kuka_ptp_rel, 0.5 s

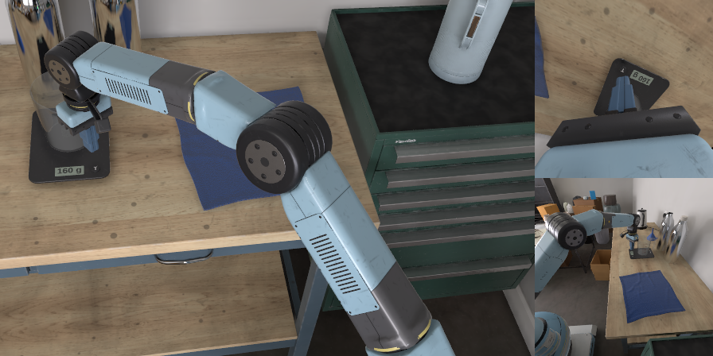R joints -33 48 17 58 -13 76 13, 789 545 109, 0 0 -100, -58 82 0, 0. Camera -163 428 1155, 61 -17 -77, -17 -98 8

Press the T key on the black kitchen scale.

PTP_REL {A1 0.25, A2 2.40, A3 -0.53, A4 3.09, A5 -0.44, A6 -5.43, A7 -0.27}
